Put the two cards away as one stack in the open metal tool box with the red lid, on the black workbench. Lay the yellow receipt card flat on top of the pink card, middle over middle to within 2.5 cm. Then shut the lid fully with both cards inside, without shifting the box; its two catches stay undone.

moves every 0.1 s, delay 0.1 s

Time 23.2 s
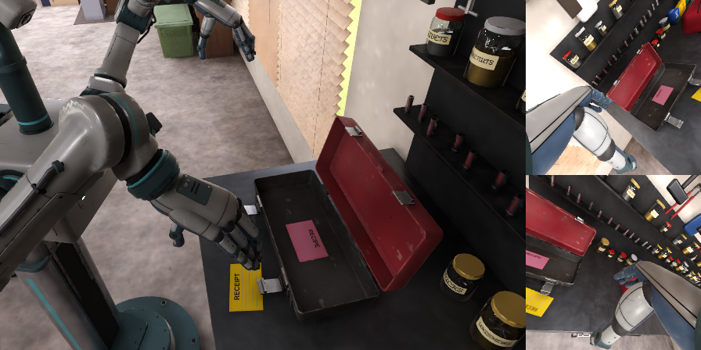C540 R485604338500600500599500486093t515490622i521603619m504605623r487605619l472601598e397607309 L480589465500600500401500514093t515510622i521397619m504395623r487394619l472398598e410585529

hold
L500505495
L499513488500499500500e508503500
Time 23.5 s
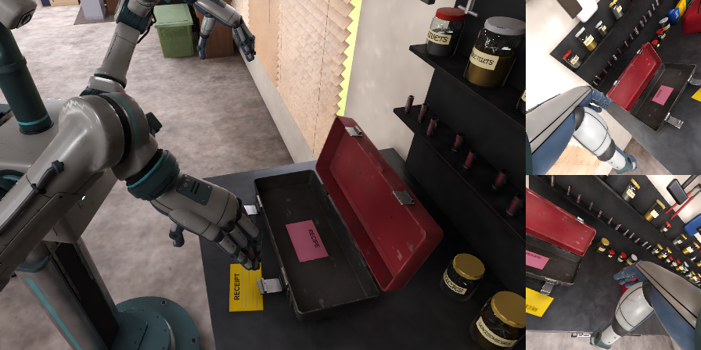C540 R485604338500600500599500486093t515490622i521603619m504605623r487605619l472601598e397607309 L480589465500600500401500514093t515510622i521397619m504395623r487394619l472398598e410585529

L499521478500498501500e516506498
L500527470500498501500e521506495
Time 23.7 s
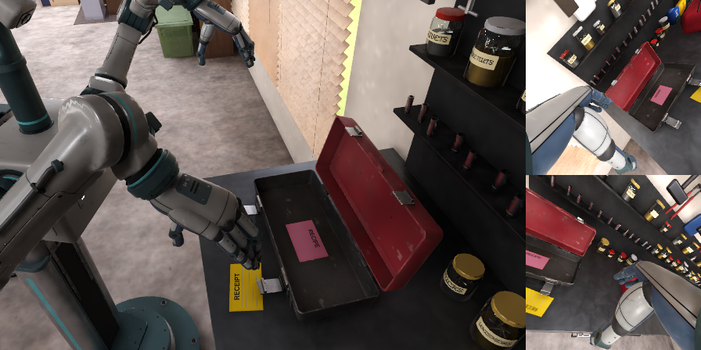C540 R485604338500600500599500486093t515490622i521603619m504605623r487605619l472601598e397607309 L479593461500600500401500513093t515510622i521397619m504395623r487394619l472398598e411586529

L499531465500498501500e524506492
L498533463500498501500e522502489
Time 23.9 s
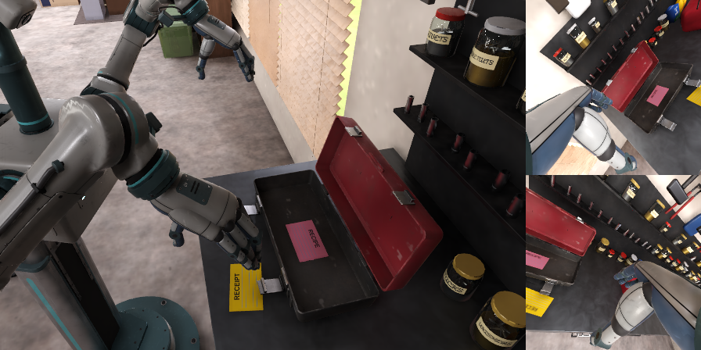C540 R485604338500600500599500486093t515490622i521603619m504605623r487605619l472601598e397607309 L479599454499600500401499512093t515510622i521397619m504395623r487394619l472398598e416587528

L498534462500498501500e518496485
L499536461500498501500e516492481
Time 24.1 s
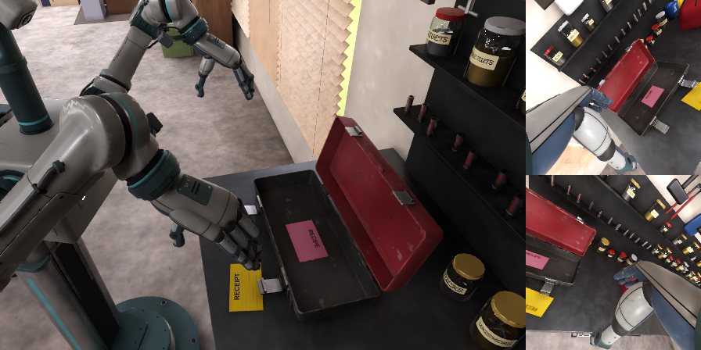C540 R485604338500600500599500486093t515490622i521603619m504605623r487605619l472601598e397607309 L479606446498600501401498510093t515510622i521397619m504395623r487394619l472398598e421587525

L500536461499498501500e516491479
L501535463499497500500e516491477
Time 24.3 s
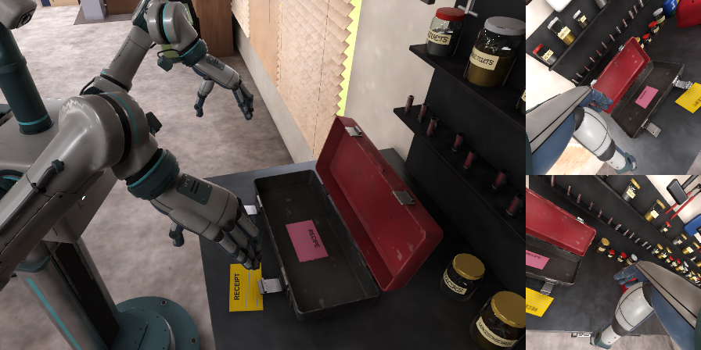C540 R485604338500600500599500486093t515490622i521603619m504605623r487605619l472601598e397607309 L479614437498600501400498508093t515510622i521397619m504395623r487394619l472398598e424585521

L500535463500497500500e516492473
L499534463500498501500
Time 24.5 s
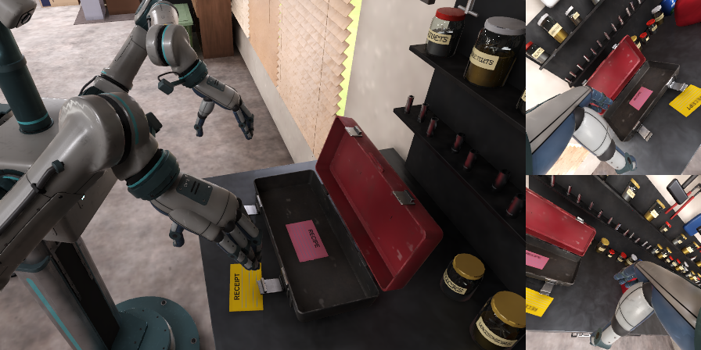C540 R485604338500600500599500486093t515490622i521603619m504605623r487605619l472601598e397607309 L479622429497600501400497506093t515510622i521397619m504395623r487394619l472398598e428583516

L498534462499498501500
L497534462499497501500
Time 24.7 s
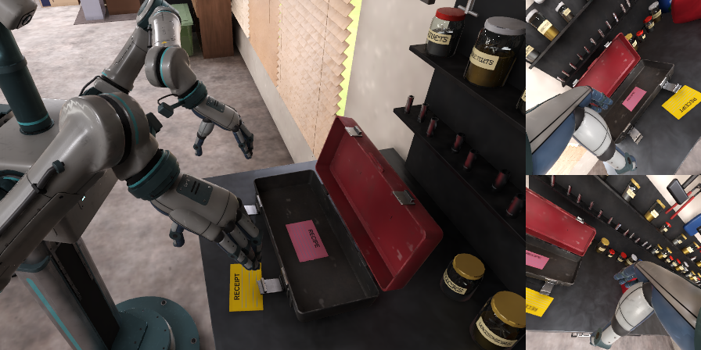C540 R485604338500600500599500486093t515490622i521603619m504605623r487605619l472601598e397607309 L478630420496600501400496505093t515510622i521397619m504395623r487394619l472398598e431582509

L497534461
L497535460500498500500
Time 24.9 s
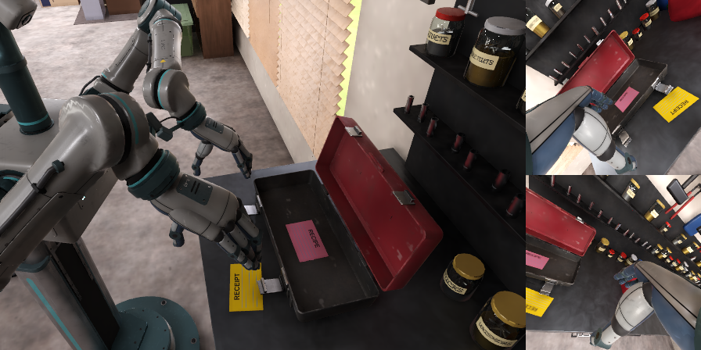C540 R485604338500600500599500486093t515490622i521603619m504605623r487605619l472601598e397607309 L478637412495600500400495502093t515510622i521397619m504395623r487394619l472398598e434580500

L497536460500497501500
L498536460499497501500e514505455
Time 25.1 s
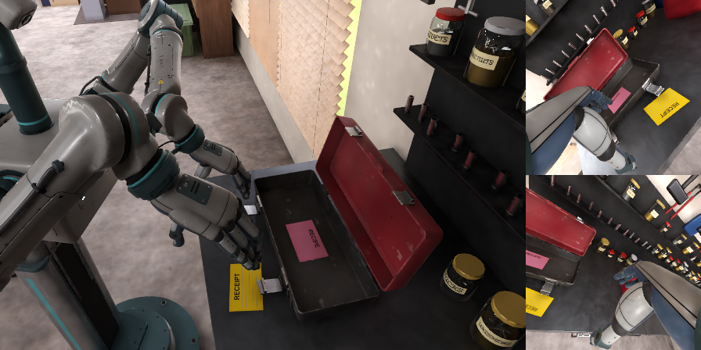C540 R485604338500600500599500486093t515490622i521603619m504605623r487605619l472601598e397607309 L477645403495600501400495501093t515510622i521397619m504395623r487394619l472398598e437579491

L498536462499498500500e514510457
L497537466499498500500e511513459
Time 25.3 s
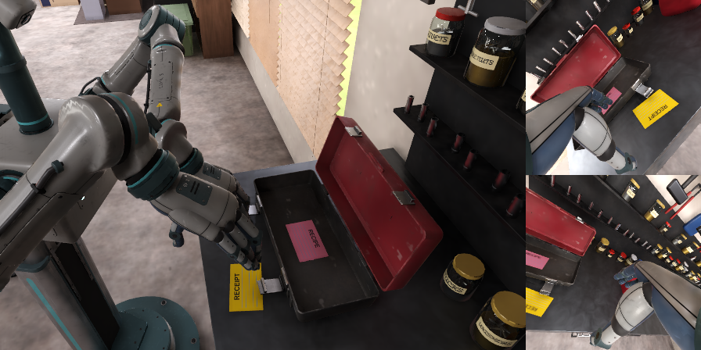C540 R485604337500600500599500486093t515490622i521603619m504605623r487605619l472601598e397607309 L476654394494600501400494499093t515510622i521397619m504395623r487394619l472398598e440580480

L497539470e508515462
L498540472500499500500e507517464
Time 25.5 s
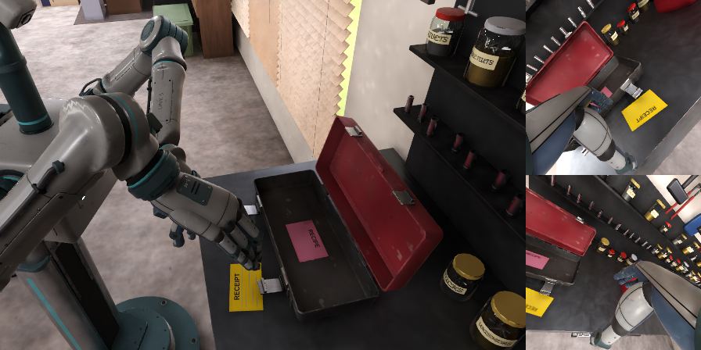C540 R485604338500600500599500486093t515490622i521603619m504605623r487605619l472601598e397607309 L475662387493600500400493497093t515510622i521397619m504395623r487394619l472398598e443582471

L499539475500499500500e507519466
L500535477499499500500e506519471
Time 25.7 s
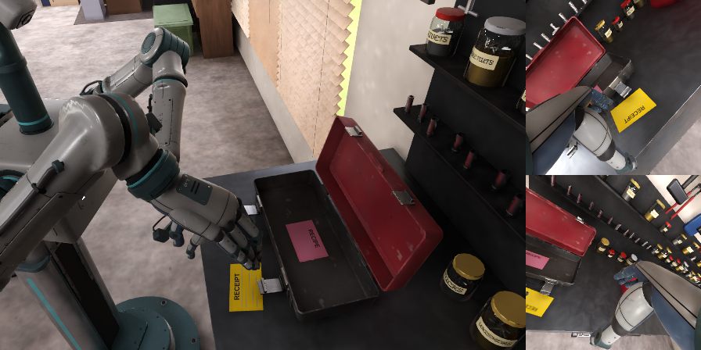C540 R485604338500600500599500486093t515490622i521603619m504605623r487605619l472601598e397607309 L475671381493600501400493497093t515510622i521397619m504395623r487394619l472398598e445586462

L501529482e506520479
L501520489e506517488
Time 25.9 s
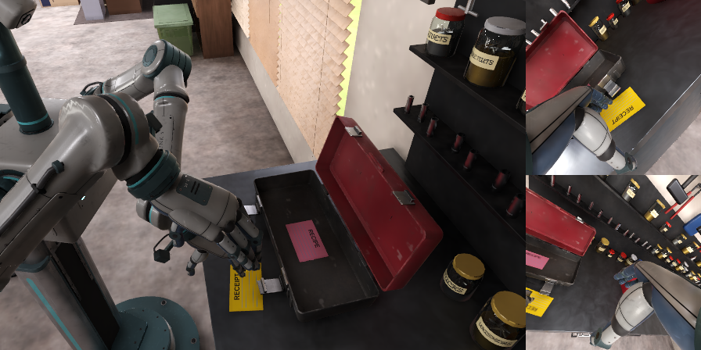C540 R485604338500600500599500486093t515490622i521603619m504605623r487605619l472601598e397607309 L475679376493600500400493496093t515510622i521397619m504395623r487394619l472398598e446591456

L501511494e504510494
hold
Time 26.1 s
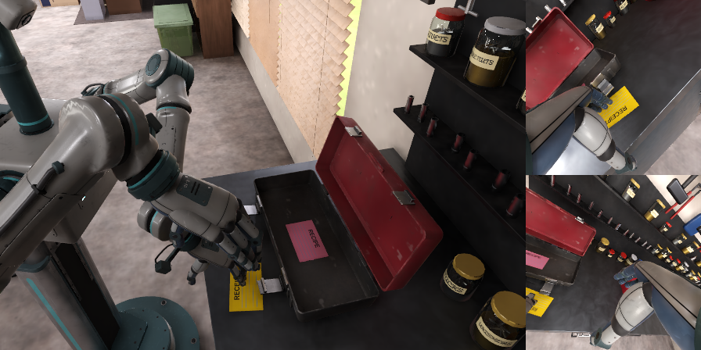C540 R485604338500600500599500486093t515490622i521603619m504605623r487605619l472601598e397607309 L475682374493600500400493496093t515510622i521397619m504395623r487394619l472398598e447595453

hold
hold
hold
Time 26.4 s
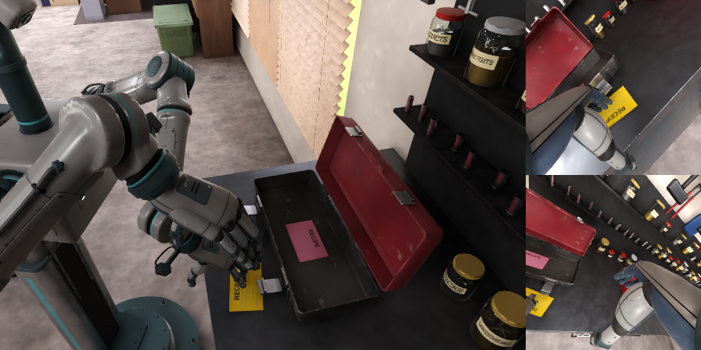C540 R485604338500600500599500486093t515490622i521603619m504605623r487605619l472601598e397607309 L475683373493600500400493496093t515510622i521397619m504395623r487394619l472398598e448595452

L502507500
L503513501
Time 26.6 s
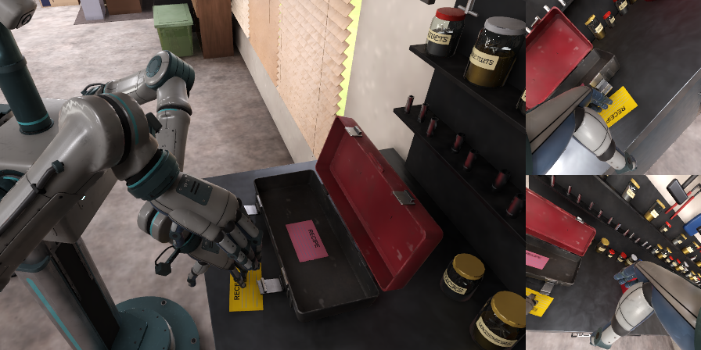C540 R485604338500600500599500486093t515490622i521603619m504605623r487605619l472601598e397607309 L475683373493600500400493496093t515510622i521397619m504395623r487394619l472398598e448595452

L502514503
L500511506
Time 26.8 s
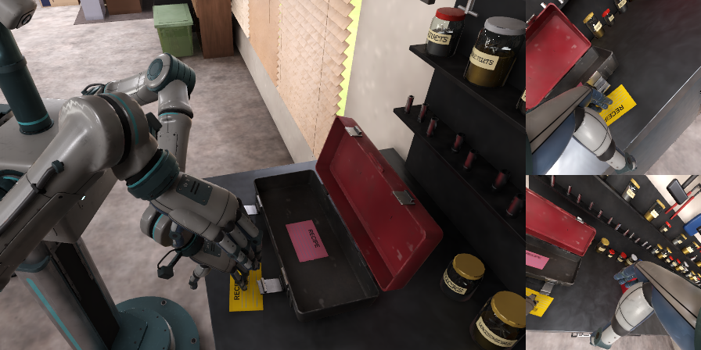C540 R485604338500600500599500486093t515490622i521603619m504605623r487605619l472601598e397607309 L476686374493600500400493496093t515510622i521397619m504395623r487394619l472398598e448597451

L493507513
L487503520e500492512
